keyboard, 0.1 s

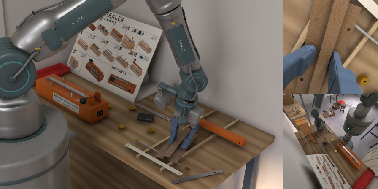R 141 868 1313, -16 98 8, -89 -18 43, 29. Base. Camera 895, 2 47 88, 100 -4 0

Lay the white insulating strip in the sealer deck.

-
